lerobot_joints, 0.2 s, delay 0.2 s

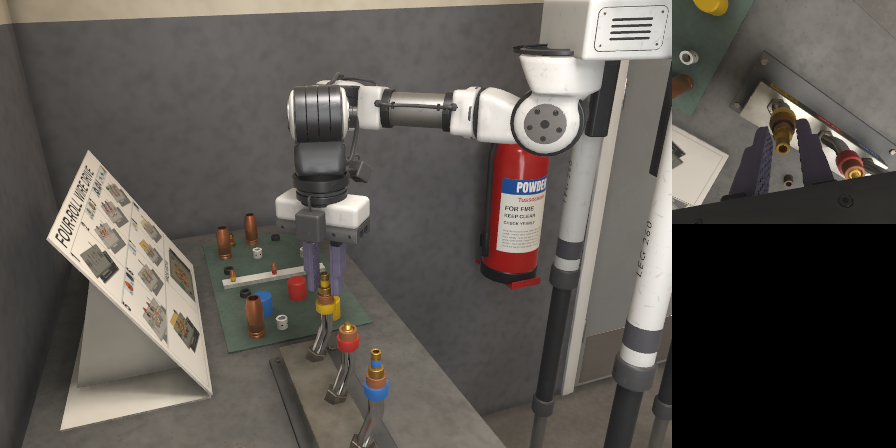R joints 25 90 -81 119 -86 98 -154, 588 238 150, 0 0 -100, -93 36 0, 23. Torso joints 658. Base. Camera 534 868 494, 5 -92 -38, -100 -5 -3
{"j1.pos": 24.9, "j2.pos": 89.8, "j3.pos": -80.7, "j4.pos": 119.2, "j5.pos": -85.7, "j6.pos": 98.2, "j7.pos": -154.4, "grip.pos": 21, "t1.pos": 658.3, "forward.pos": 0.0, "left.pos": 0.0, "turn_left.pos": 0.0}

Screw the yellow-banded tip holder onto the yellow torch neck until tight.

{"j1.pos": 24.9, "j2.pos": 89.6, "j3.pos": -80.6, "j4.pos": 119.2, "j5.pos": -85.8, "j6.pos": 98.3, "j7.pos": -165.5, "grip.pos": 14, "t1.pos": 658.2, "forward.pos": 0.0, "left.pos": 0.0, "turn_left.pos": 0.0}
